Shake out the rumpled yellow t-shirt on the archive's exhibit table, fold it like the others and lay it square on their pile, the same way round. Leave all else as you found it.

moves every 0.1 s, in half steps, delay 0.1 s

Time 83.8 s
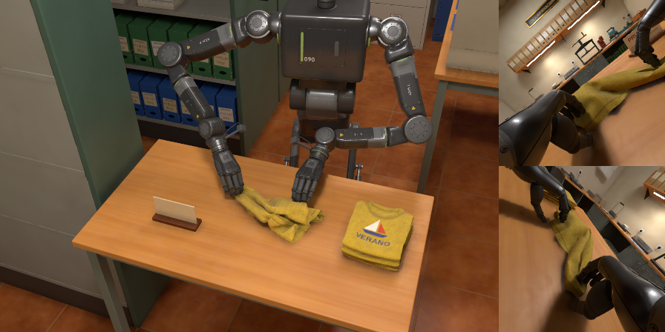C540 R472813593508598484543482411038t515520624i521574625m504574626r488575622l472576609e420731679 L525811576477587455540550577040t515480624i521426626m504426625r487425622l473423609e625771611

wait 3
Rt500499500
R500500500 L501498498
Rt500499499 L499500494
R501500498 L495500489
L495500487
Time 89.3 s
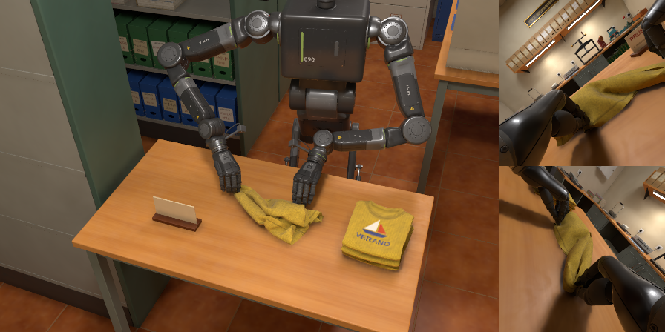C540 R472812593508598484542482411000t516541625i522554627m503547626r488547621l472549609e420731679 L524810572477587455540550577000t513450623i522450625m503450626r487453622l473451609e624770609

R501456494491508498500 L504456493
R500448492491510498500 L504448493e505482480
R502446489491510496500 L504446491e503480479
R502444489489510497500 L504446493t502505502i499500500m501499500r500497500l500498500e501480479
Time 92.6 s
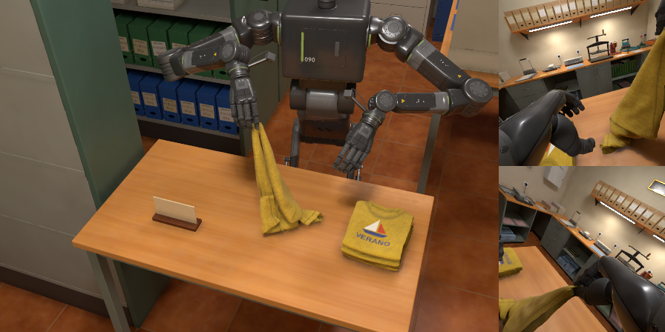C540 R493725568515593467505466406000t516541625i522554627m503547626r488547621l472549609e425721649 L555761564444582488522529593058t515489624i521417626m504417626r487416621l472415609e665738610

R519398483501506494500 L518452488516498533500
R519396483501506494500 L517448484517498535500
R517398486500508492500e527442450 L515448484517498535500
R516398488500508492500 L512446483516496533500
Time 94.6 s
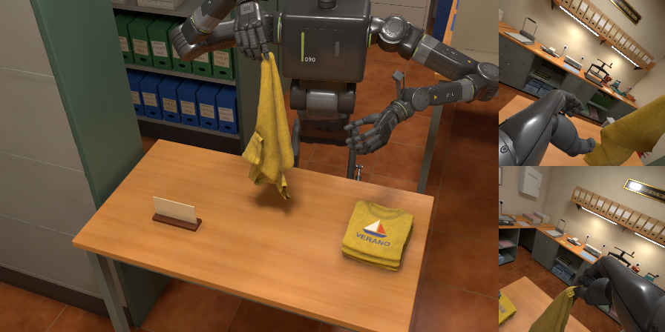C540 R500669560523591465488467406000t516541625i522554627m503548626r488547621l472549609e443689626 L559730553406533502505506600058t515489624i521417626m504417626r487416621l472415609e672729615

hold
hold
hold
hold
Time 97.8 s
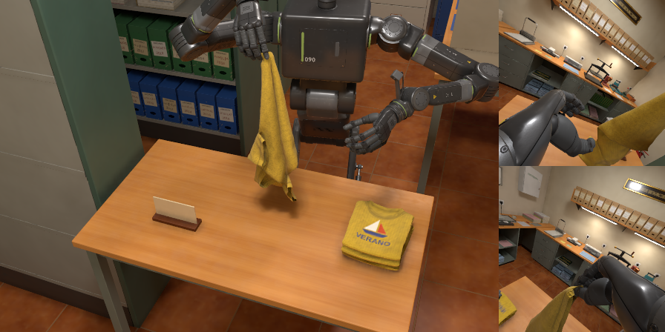C540 R500669561523591465488467406000t516541625i522554627m503548626r488547621l472549609e443689626 L558730553406534502505506600058t515489624i521417626m504417626r487416621l472415609e672729615

hold
hold
hold
hold
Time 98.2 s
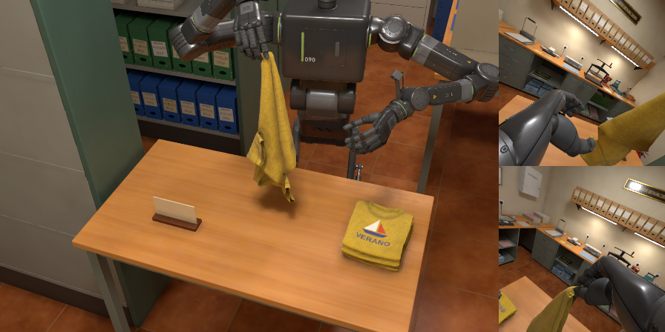C540 R500669561523591465488467406000t516541625i522554627m503548626r488547621l472549609e443689626 L558730553406534502505506600058t515489624i521417626m504417626r487416621l472415609e672729615

hold
hold
hold
hold
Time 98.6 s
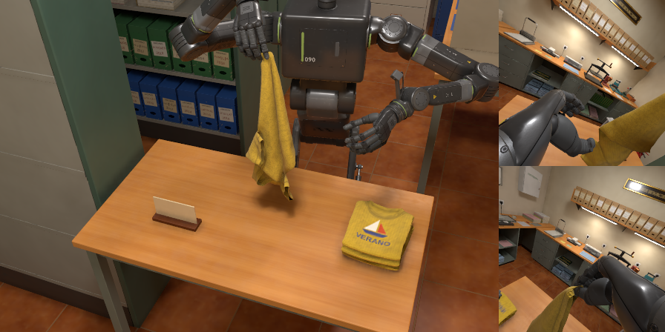C540 R500669561523591465488467406000t516541625i522554627m503548626r488547621l472549609e443689626 L558730553406534502505506600058t515489624i521417626m504417626r487416621l472415609e672729615

hold
hold
hold
hold
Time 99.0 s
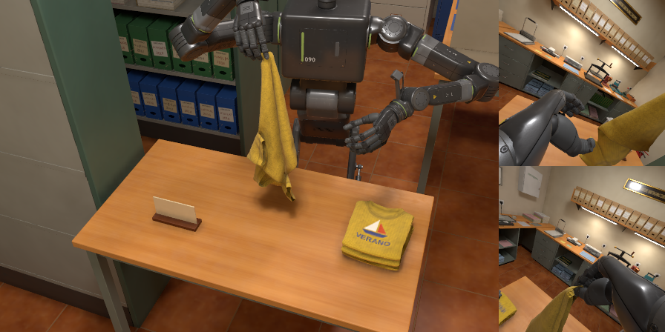C540 R500669561523591465488467406000t516541625i522554627m503548626r488547621l472549609e443689626 L558730553406534502505506600058t515489624i521417626m504417626r487416621l472415609e672729615

hold
hold
hold
hold
hold
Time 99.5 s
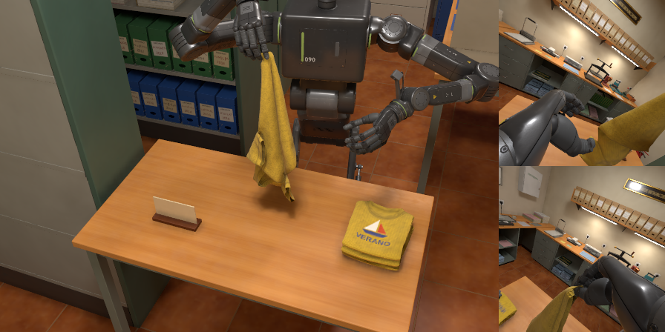C540 R500669561523591465488467406000t516541625i522554627m503548626r488547621l472549609e443689626 L558730553406534502505506600058t515489624i521417626m504417626r487416621l472415609e672729615

hold
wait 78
R500498502500504498500 L499498504
R500498502500508498500 L498500507499498502500
R502498500500516498500 L495502512499496502500
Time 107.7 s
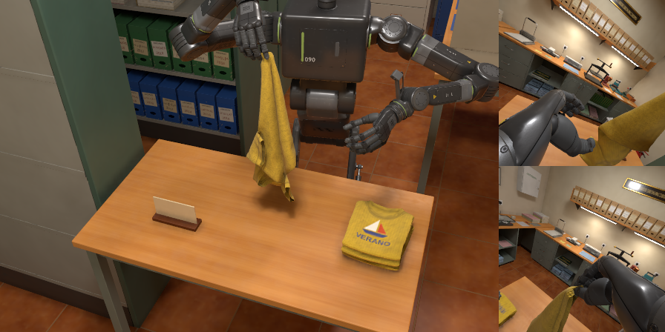C540 R500669561523591465485467407000t516541625i522554627m503548626r488547621l472549609e443689626 L558730554406533502504506600058t515489624i521417626m504417626r487416621l472415609e672730615

R503498497499520496500 L493502514501494504500
R505500497499524496500 L491502514501494504500
R505500497497526495500 L491502514499492504500
R505498497497528495500 L491504514499492504500
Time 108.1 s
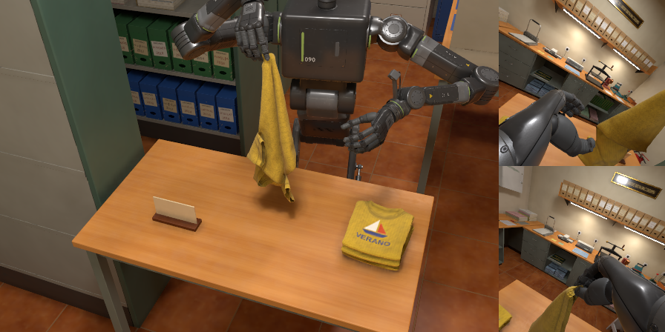C540 R501669559519590461470467410000t516541625i522554627m503548626r488547621l472549609e445687624 L557731556405531498500506600058t515489624i521417626m504417626r487416621l472415609e671734616

R505498497497528495500e515480494 L491504514501492504500
R505498497499528496500e514472499 L491504514501492504500
R505500497499528496500e512462505 L492502516499492506500
R505498495499526496500e512460507 L490502517499492506500
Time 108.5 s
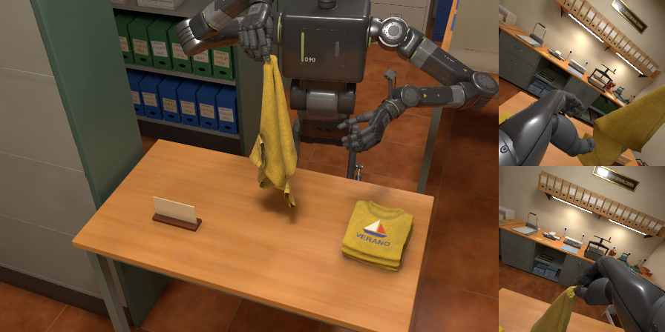C540 R502669558515589457455467417000t516542625i522554627m503548626r488547621l472549609e448684623 L556732557404528493495505600058t515489624i521417626m504417626r487416621l472415609e670739617

R505498497499526494500e514458509 L491502514499492504500e489524505
R503498497499526494500e516460506 L489502515501492504500
R505498497497528495500e520460505 L491504514501492504500
R505500495499528496500e522460505 L489504515501492506500
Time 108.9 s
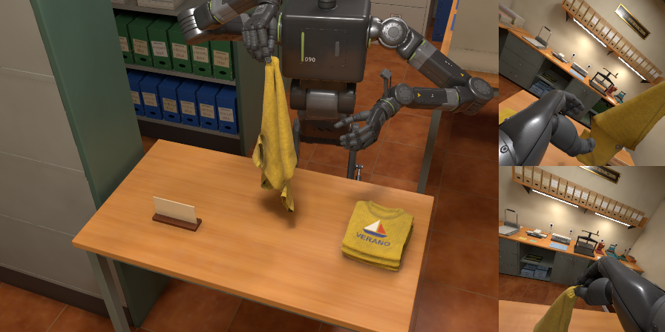C540 R503669556510588454440468427000t516542625i522554627m503548626r488547621l472549609e450676625 L554732560404525488489505599058t515489624i521417626m504417626r487416621l472415609e667744618

R505500495499528496500e526460506 L491504514499492506500
R505498495499526496500e526460506 L491502514499492504500
R505498495497526495500e528462506 L491504514499494504500
R505498497499526494500e530462505 L489502515499494504500
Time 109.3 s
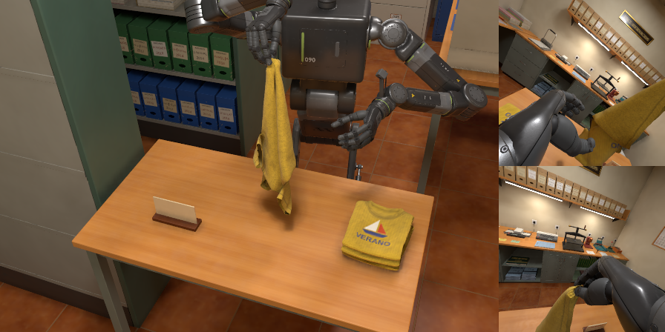C540 R504670555504587452427469439000t516542625i522554627m503548626r488547621l472549609e455669626 L553733562404522483484505599058t515489624i521417626m504417626r487416621l472415609e664750619

R503500495499528494500e534462504 L491504514501492504500
R505500495499528496500e538462505 L490502517501492504500
R505498495497526497500e538464505 L491502514501492506500
R505498495499526496500e540468505 L491504514499492506500
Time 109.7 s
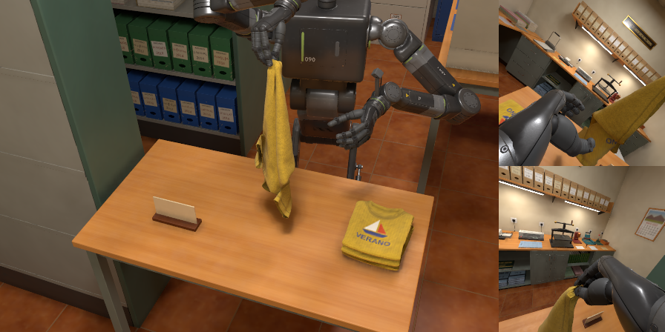C540 R505670553498587450416472454000t516542625i522554627m503548626r488547621l472549609e462661626 L551734564404519478479504598058t515489624i521417626m504417626r487416621l472415609e661756621

R505498495499526494500e542468504 L491502514499492504500
R505500495499528494500e544470504 L489504515499492504500
R505498495497528495500e546472503 L489504515501492504500
R505498495497528497500e548476503 L489504515501492506500
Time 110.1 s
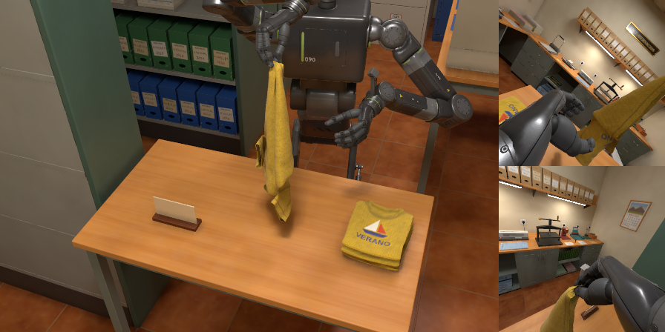C540 R506670552492587451408474471000t516542625i523554627m503548626r488547621l472549609e470655627 L549735567405516473473503596058t515489624i521417626m504417626r487416621l472415609e656762623

R505500495499526496500e550478502 L491502514501492504500
R505500495499526494500e552480502 L489504515499494504500
R503498495499526494500e552482502 L489504515499494504500
R503498495499528494500e553486499 L489504515501492504500
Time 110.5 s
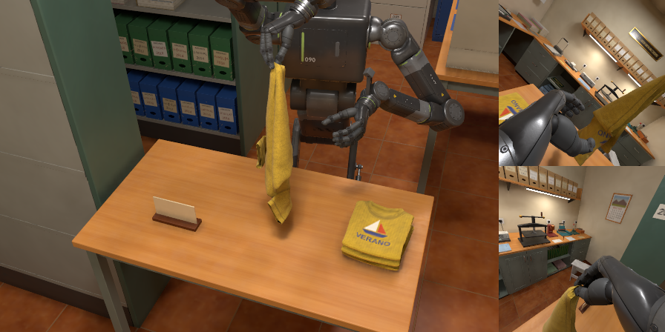C540 R507670550486586452403477488000t516542625i523554627m503548626r488547621l472549609e479650628 L548736569406513468468502595058t515489624i521417626m504417626r487416621l472415609e651768626

R503498495499526496500e555488497 L491502513501492506500
R504500493499526496500e554494495 L491502513499492506500
R504500493497524497500 L491504513499494504500
R503498495497518497500 L493502512500494502500
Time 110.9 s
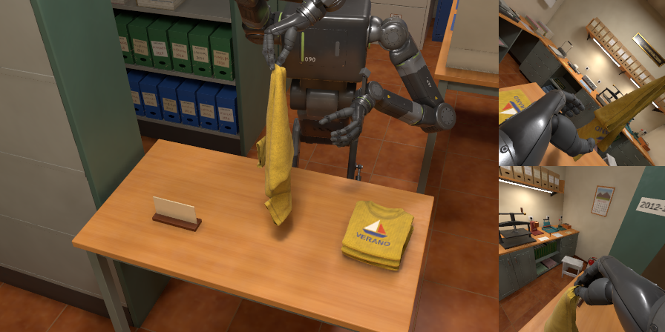C540 R508670548479586454402480508000t516542625i523554627m503548626r488547621l472549609e492648627 L546737571408509463463500593058t515489624i521417626m504417626r487416621l472415609e645774631

R500498498500512498500 L494500508500496502500
R498498500500508498500 L495498505
hold
L497498503
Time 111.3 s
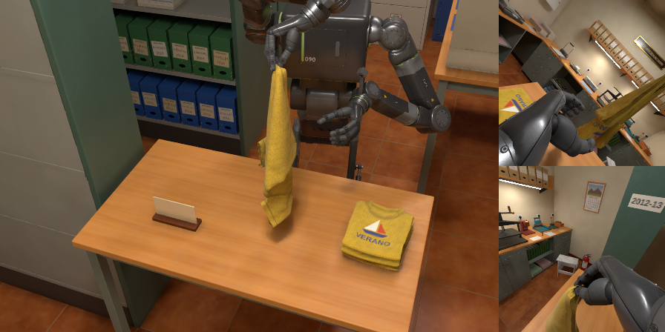C540 R508670548477587455403482514000t516542625i523554627m503548626r488547621l472549609e495650625 L546737572408508461461500592058t515489624i521417626m504417626r487416621l472415609e643775632

hold
hold
R497498503
hold
hold
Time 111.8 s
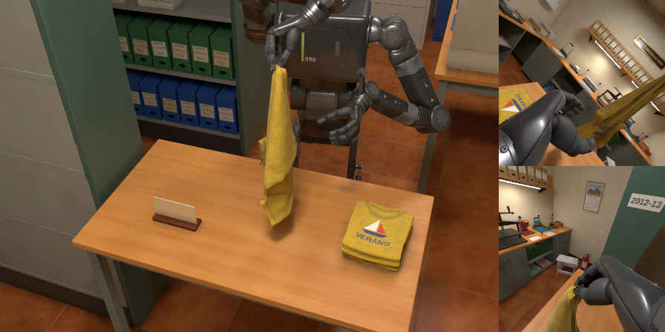C540 R508670548477586455403482514000t516542625i523554627m503548626r488547621l472549609e495650625 L546737572408508461461500592058t515489624i521417626m504417626r487416621l472415609e643775632

hold
hold
hold
hold
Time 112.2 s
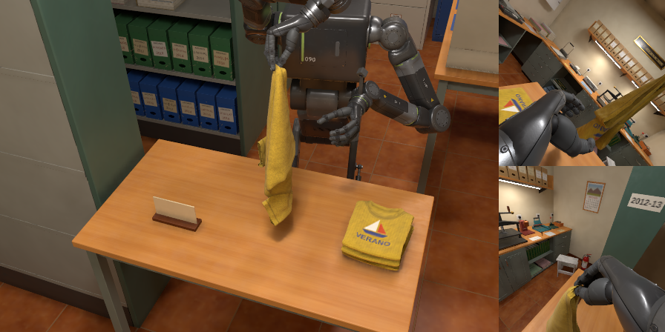C540 R508670548477586455403482514000t516542625i523554627m503548626r488547621l472549609e495650625 L546737572408508461461500592058t515489624i521417626m504417626r487416621l472415609e643775632

hold
hold
hold
hold
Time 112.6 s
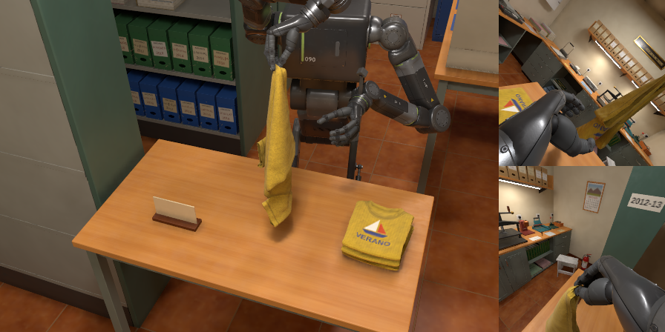C540 R508670548477586455403482514000t516542625i523554627m503548626r488547621l472549609e495650625 L546737572408508461461500592058t515489624i521417626m504417626r487416621l472415609e643775632

hold
hold
hold
R496498501
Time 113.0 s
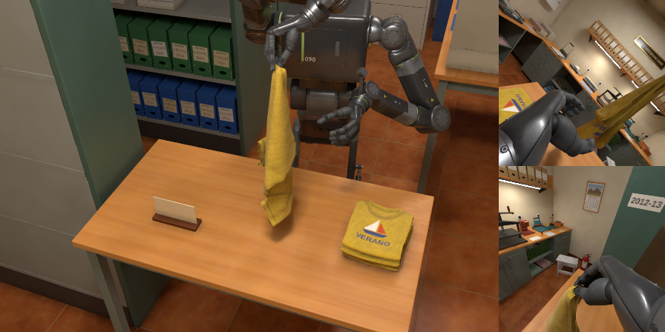C540 R508670548477586455403482514000t516542625i523554627m503548626r488547621l472549609e495650625 L546737572408508461461500592058t515489624i521417626m504417626r487416621l472415609e643775632

hold
hold
hold
hold
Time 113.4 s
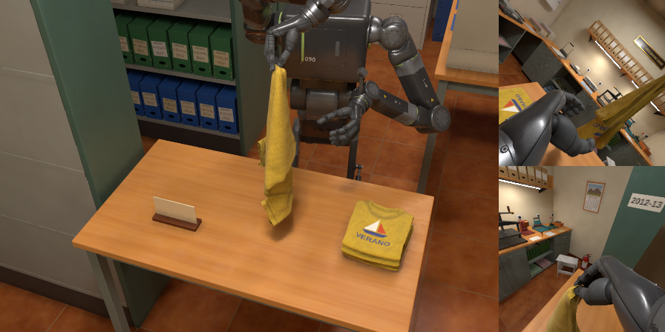C540 R508670548477586455403482514000t516542625i523554627m503548626r488547621l472549609e495650625 L546737572408508461461500592058t515489624i521417626m504417626r487416621l472415609e643775632

hold
hold
hold
hold
L486498503500496500500t500498500i500501500m500502500r500501500
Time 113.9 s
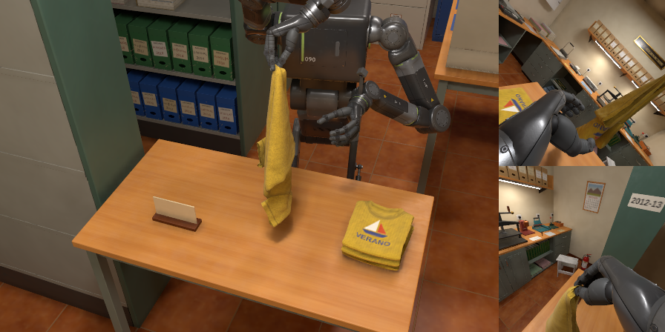C540 R508670548477586455403482514000t516542625i523554627m503548626r488547621l472549609e495650625 L546737572408508461461500592058t515489624i521417626m504417626r487416621l472415609e643775632

L472496505500490500500t500494500i500505500m500505500r500505500l500504500
L451494504500482500500m500506500
L439492502500476500500t500495500i500505500m500506500r500505500l500504500e374542498
L432490498500470500500t500496500i500505500m500505500r500505500l500504500e362534499
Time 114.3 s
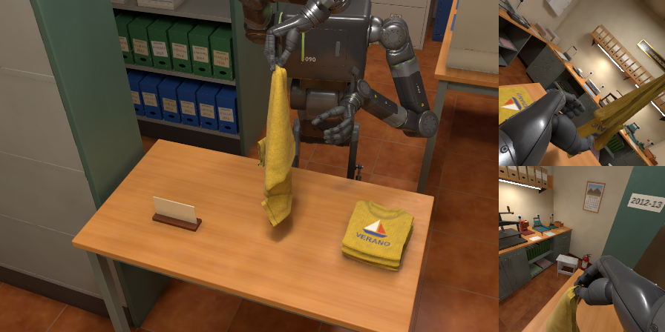C540 R508670548477586455403481514000t516542625i523554627m503548626r488547621l472549609e495650625 L540737572412508454454500589048t515484624i521421626m504422626r487421621l473419609e633780632

L431490494500468500500t501500500i500501500m500501500l500504500e362522500
L435490487500468500500t501490499i500506499m500503499
L442494483500468500500t500499500i500502500m500501500l500501500
L454494478500468500500t500495499i500504499m500502499l500501500e406488486
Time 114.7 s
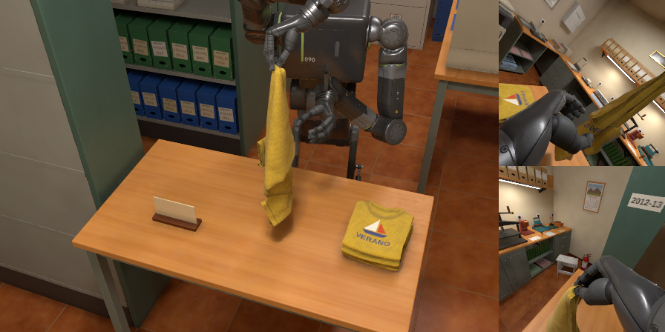C540 R508670548477586455403482514000t516542625i523554627m503548626r488547621l472549609e495650625 L527735569425508434434500575036t516478624i521427625m504427625r487425621l472423609e602785632

L461496474500470500500t499503500i500499500m500499500e429476464
L471496466500480500500e460470446
L477498458500490500500e484470442
L482498453e499468438
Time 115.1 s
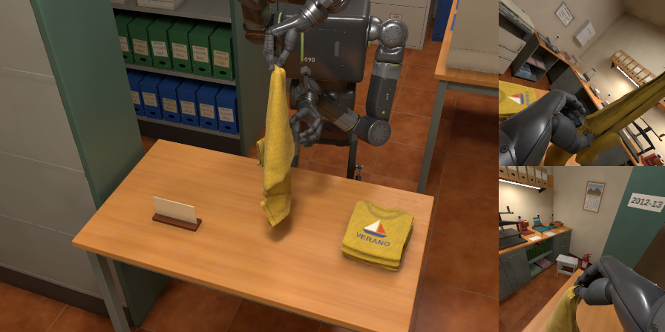C540 R507671548477586455403482514000t516542625i523554627m503548626r488547621l472549609e495650625 L520735562435508424424500565039t515480624i521426625m504426625r487425621l472423609e592780624

L484498452e505468443
L488496460e504474458
L493498471
L497498486
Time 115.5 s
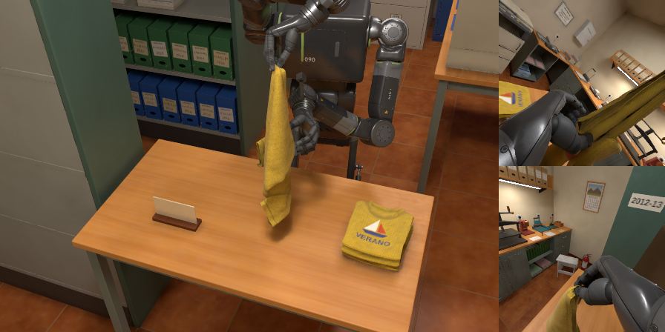C540 R508671547477586455403482514000t516542625i523554627m503548626r488547621l472549609e495650625 L518735553436508424424500565040t515481624i521426625m504426625r487425621l472423609e593775615

hold
hold
hold
hold
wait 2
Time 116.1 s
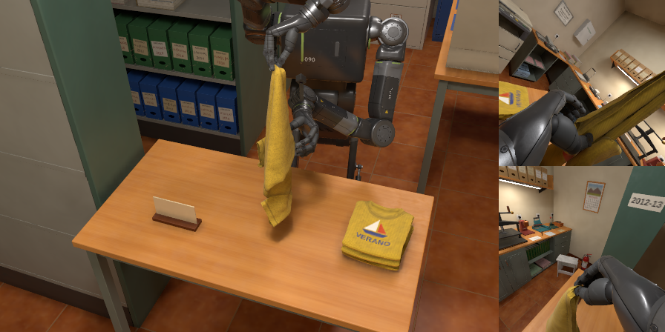C540 R508671548477586455403482514000t516542625i523554627m503548626r488547621l472549609e495650625 L517735553435508424424500565040t515481624i521426625m504426625r487425621l472423609e593775615

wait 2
Lt500496500i500504500m500505500r500505500l500504500
hold
Li500504500m500505500r500505500l500504500
Lt500497500i500504500m500505500r500505500l500505500
Li500504500m500505500r500505500
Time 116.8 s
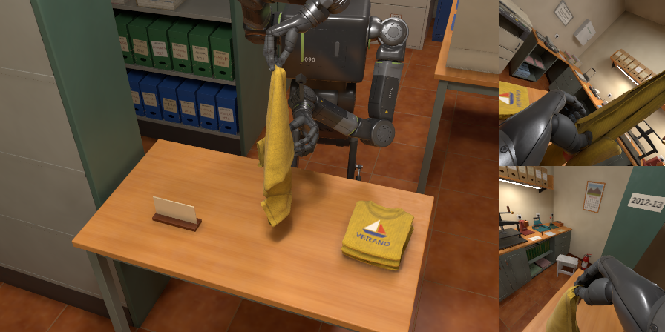C540 R508670548477586455403482514000t516542625i523554627m503548626r488547621l472549609e495650625 L517735553435508424424500565032t515477624i521430625m504430625r487430621l472427609e593775615

Lt500497500i500504500m500505500r500505500l500505500
Lt500497500i500504500m500505500r500505500l500505500
Lt500497500i500504500m500505500r500505500l500506500
Lt500497500i500504500m500505500r500505500l500506500
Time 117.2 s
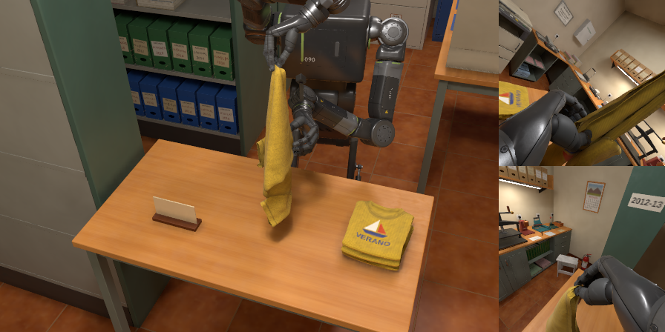C540 R508671548477586455403482514000t516542625i523554627m503548626r488547621l472549609e495650625 L517735553435508424424500565024t515474624i521435625m504437625r487436621l472433609e593775615

Lt500497500i500504500m500505500r500505500l500506500
Lt500496500i500504500m500505500r500505500l500506500
Lt500496500i500504500m500505500r500505500l500506500
Lt500496500i500504500m500505500r500505500l500506500
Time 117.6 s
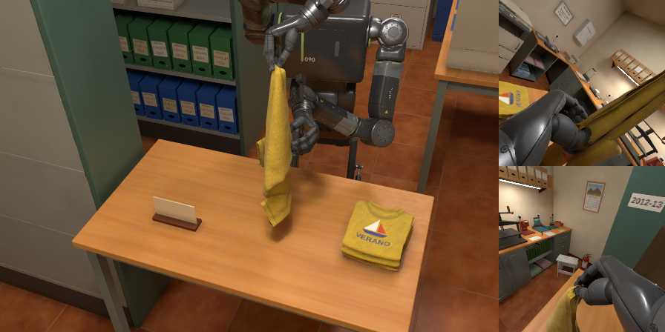C540 R508671548477586455403482514000t516542625i523554627m503548626r488547621l472549609e495650625 L517735553435508424424500565015t515471624i521440625m504443625r487442622l472441610e593775615

Lt500496500i500505500m500505500r500505500l501506500
Lt500496500i500505500m500505500r500505500l501506500
Lt500496500i500505500m500505500r500505500
Lt499496500i500505500m500505500r500505500
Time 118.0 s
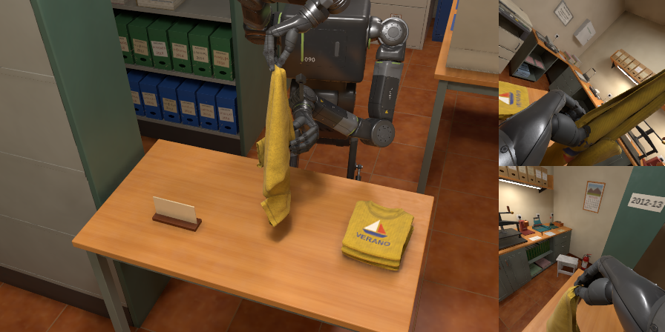C540 R508671548477586455403482514000t516542625i523554627m503548626r488547621l472549609e495650625 L517735553435508424424500565003t516465624i521446625m504450626r487449622l473449610e593775615

Lt499495500i500505499
Lt500494500i500506499
Lt500493500
Lt501486496i499507498m501505497
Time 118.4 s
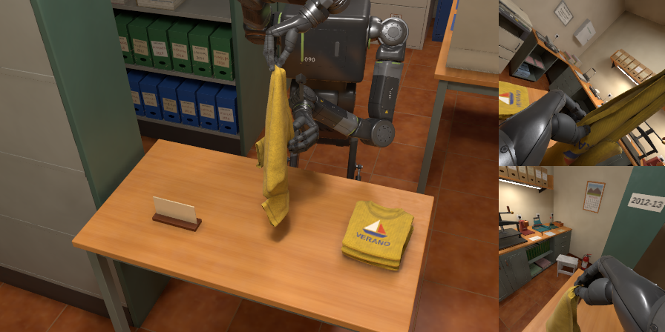C540 R508671548477586455403482514000t516542625i523554627m503548626r488547621l472549609e495650625 L517735553435508424424500565000t515465626i521449626m504451627r487453622l473451610e593775615

Lt503469486i498517493m501510494
Lt506455473i497526486m501514491
Lt506454471i497527485m502514491
Lt506455472i496526486m502513492
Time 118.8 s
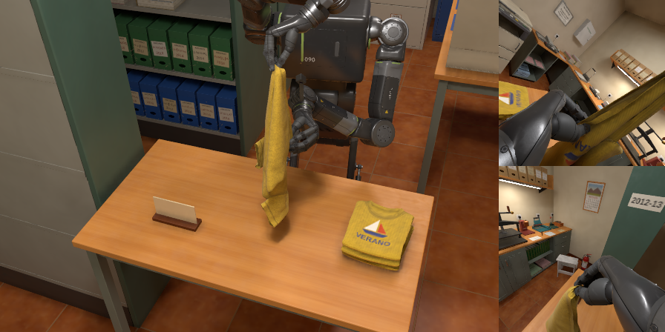C540 R508671548477586455403482514000t516542625i523554627m503548626r488547621l472549609e495650625 L517735553435508424424500565000t516462625i522450626m504453625r487453622l473451610e593775615

hold
hold
hold
Li496528485
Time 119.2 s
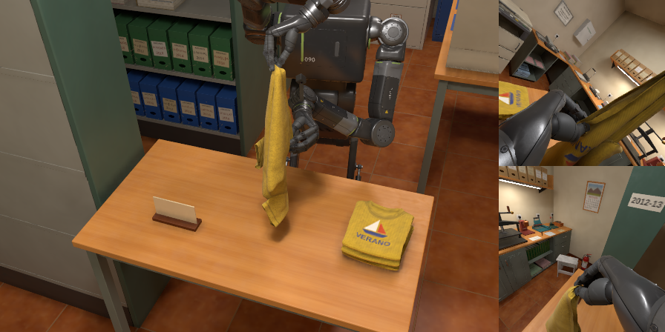C540 R508671548477586455403482514000t516542625i523554627m503548626r488547621l472549609e495650625 L517735553436508424424500565000t516461625i522449626m503453625r487453622l473451610e593775615

hold
hold
Lt506455472
hold
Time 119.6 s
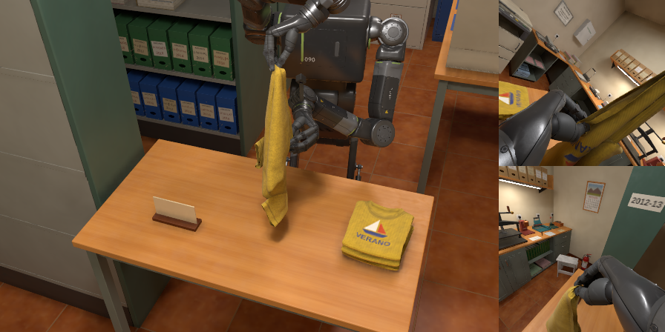C540 R508670548477586455403482514000t516542625i523554627m503548626r488547621l472549609e495650625 L517735553435508424424500565000t516461625i522449626m503453625r487453622l473451610e593775615

hold
hold
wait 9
R499498504500494500500 L508494500503502495500
R496500507500490502500 L517490496504506493500
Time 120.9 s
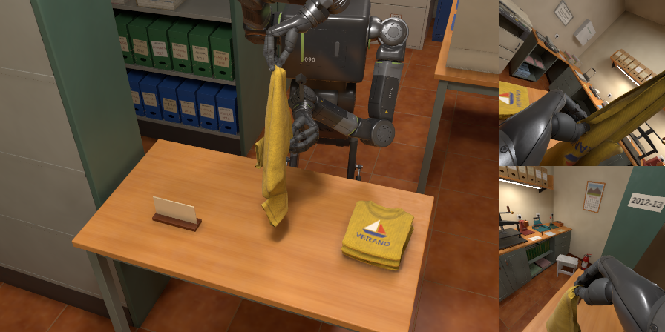C540 R508671548477586455403482514000t516542625i523554627m503548626r488547621l472549609e495650625 L517735553436508424424500565000t516461625i522449626m503453625r487453622l473451610e593775615

R488502511503482503500e470482522 L531484491507512488500
R486504512503478503500e461480528 L538480489511516485500
R482504512503474505500e451482528 L544476485514518480500e547480464
R483506514503470505500e445488526 L544474485515520478500e556466449
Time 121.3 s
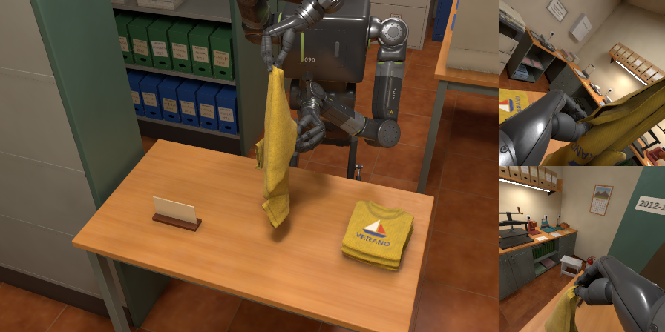C540 R506672549481587454402479501000t516542625i523554627m503548626r488547621l472549609e487646630 L523733551431519430429502571000t516461625i522449626m503453625r487453622l473451610e600773611

R482504512505470505500 L543472483515522478500e562452440
R482504512505470503500 L540470486515522478500e555452448
R482504512503470505500 L538466487511520477500e547454456
R481504515503470505500 L536466487508520475500
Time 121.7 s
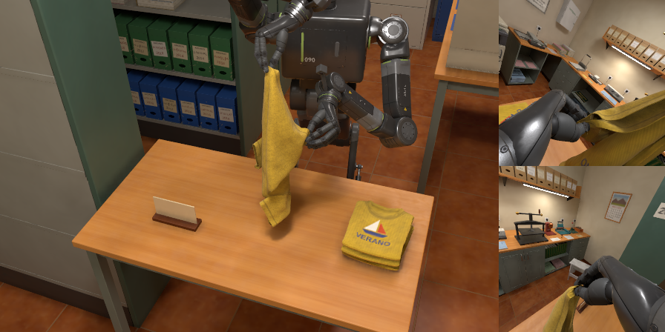C540 R502673551488588453405477481000t516542625i523554627m503547626r488547621l472549609e476645635 L531728548426536443441504580000t516461625i522449626m503454625r487453622l473451610e611764601

R481504515501472506500 L534466488506520474500
R483504514501472506500 L532462488504522474500
R483506514501470506500 L530460489504522474500
R482506512503470505500 L528460489504522474500
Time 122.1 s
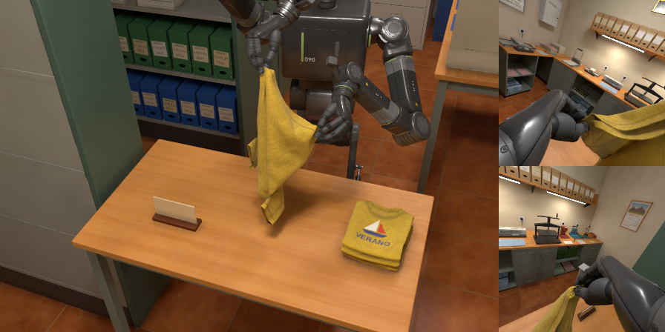C540 R499674553492588453410473465000t516542625i523554627m503547626r488547621l472549609e468646638 L537723546426549454452509587000t516461625i522449626m503454625r487453622l473451610e616758596

R482506512501470506500 L524458490502522475500
R482506512501472506500 L518456491500522475500
R482504512499472506500 L517454492498522474500
R482504512499472506500 L515450492494522475500e521440474
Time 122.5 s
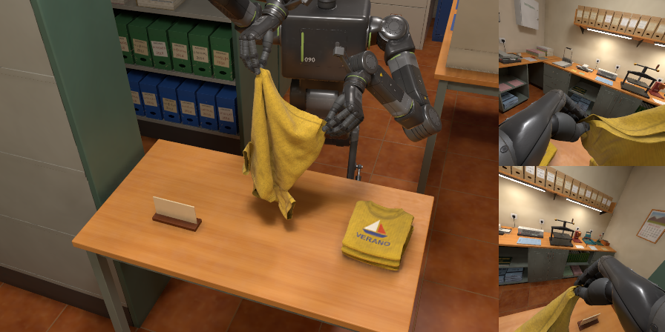C540 R496676555498588453420471447000t516542625i523554627m503547626r488547621l472549609e458648643 L542716544430562466467514593000t516460625i522449626m503454625r487453622l473451610e621748590

R482506512499472506500 L515450492494522475500
R482506512499472506500 L511450493492522477500
R484504512499472506500 L509448494492522475500
R484504512499472506500 L505448495492522475500
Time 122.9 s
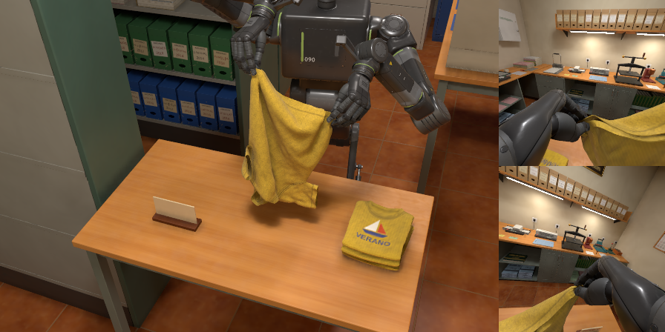C540 R493677556503588453433467434000t516542625i523554627m503547626r488547621l472549609e449653648 L544707542436572473484522596000t516460625i522449626m503454625r487453622l473451610e624737585

R484504512499472504500 L503446497490522478500
R482506512499472504500 L500448498489522480500
R484504512497472505500 L498448499487522481500
R484504512497472505500 L496448499485522481500
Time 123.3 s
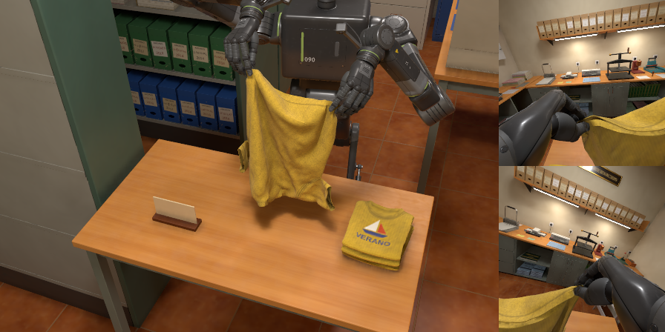C540 R489679559509588454450464421000t516542625i523555627m503547626r488547621l472549609e438660654 L545697541446581477505530595000t516460624i522449626m503454625r487453622l473451610e624724581

R484504512497472505500 L492448500483522481500
R484506512497474505500 L490450502483522481500
R486506512497474505500 L488450503485522481500
R488504511497476505500 L488454503488520482500
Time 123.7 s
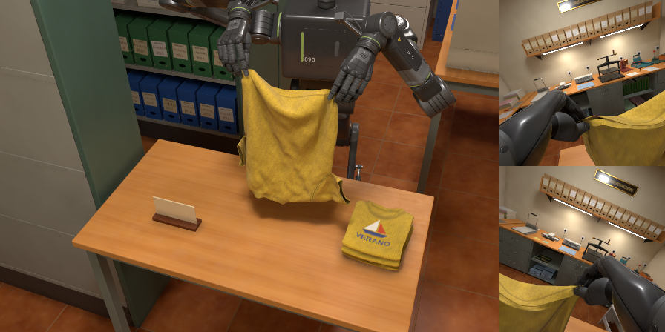C540 R486680560515588454466461414000t516542625i523555627m503547626r488547621l472549609e432667658 L544687541453585476523538590000t516460624i522449626m503454625r487453622l473451610e622715580

R490500509497482505500 L490462502489516488500
R494500508499486502500 L492472502492512492500
R499500504
L500492502
